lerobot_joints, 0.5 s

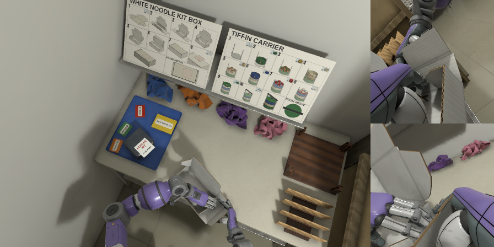R joints 44 29 -39 99 59 -29 42, 502 21 830, -4 87 -50, 100 5 2, 96, tips 7 -11 122, 20 103 125, 4 104 125, -11 105 121. L joints 65 39 -46 94 80 -64 -54, 501 101 815, 12 -6 -99, -10 99 -7, 96, tips 15 21 118, 19 -116 119, 4 -115 120, -13 -116 117. Torso joints 420. Base. Camera 276 47 2332, 33 20 -92, 50 -86 -1
{"right_j1.pos": 43.8, "right_j2.pos": 29.1, "right_j3.pos": -39.1, "right_j4.pos": 98.9, "right_j5.pos": 58.7, "right_j6.pos": -29.4, "right_j7.pos": 42.1, "right_grip.pos": 100, "right_thumb_x.pos": 7.0, "right_thumb_y.pos": -11.4, "right_thumb_z.pos": 122.3, "right_index_x.pos": 20.4, "right_index_y.pos": 103.2, "right_index_z.pos": 125.0, "right_middle_x.pos": 4.0, "right_middle_y.pos": 104.1, "right_middle_z.pos": 125.0, "right_ring_x.pos": -11.5, "right_ring_y.pos": 104.7, "right_ring_z.pos": 121.5, "left_j1.pos": 64.6, "left_j2.pos": 39.2, "left_j3.pos": -46.5, "left_j4.pos": 93.6, "left_j5.pos": 80.1, "left_j6.pos": -64.0, "left_j7.pos": -54.2, "left_grip.pos": 100, "left_thumb_x.pos": 15.0, "left_thumb_y.pos": 20.8, "left_thumb_z.pos": 117.8, "left_index_x.pos": 18.7, "left_index_y.pos": -116.3, "left_index_z.pos": 119.2, "left_middle_x.pos": 3.8, "left_middle_y.pos": -115.0, "left_middle_z.pos": 120.3, "left_ring_x.pos": -12.7, "left_ring_y.pos": -116.1, "left_ring_z.pos": 116.6, "t1.pos": 419.6, "forward.pos": 0.0, "left.pos": 0.0, "turn_left.pos": 0.0}

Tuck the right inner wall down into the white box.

{"right_j1.pos": 43.9, "right_j2.pos": 28.5, "right_j3.pos": -38.8, "right_j4.pos": 99.0, "right_j5.pos": 57.6, "right_j6.pos": -30.4, "right_j7.pos": 43.6, "right_grip.pos": 91, "right_thumb_x.pos": 25.0, "right_thumb_y.pos": -8.8, "right_thumb_z.pos": 124.6, "right_index_x.pos": 21.6, "right_index_y.pos": 103.4, "right_index_z.pos": 125.1, "right_middle_x.pos": 3.9, "right_middle_y.pos": 104.1, "right_middle_z.pos": 125.4, "right_ring_x.pos": -14.6, "right_ring_y.pos": 103.0, "right_ring_z.pos": 121.5, "left_j1.pos": 65.8, "left_j2.pos": 36.4, "left_j3.pos": -48.8, "left_j4.pos": 93.2, "left_j5.pos": 76.0, "left_j6.pos": -64.5, "left_j7.pos": -50.8, "left_grip.pos": 100, "left_thumb_x.pos": 14.6, "left_thumb_y.pos": 21.8, "left_thumb_z.pos": 117.5, "left_index_x.pos": 24.1, "left_index_y.pos": -117.9, "left_index_z.pos": 114.3, "left_middle_x.pos": 4.1, "left_middle_y.pos": -114.6, "left_middle_z.pos": 120.0, "left_ring_x.pos": -12.7, "left_ring_y.pos": -114.9, "left_ring_z.pos": 116.8, "t1.pos": 419.1, "forward.pos": -0.1, "left.pos": -0.1, "turn_left.pos": 0.0}
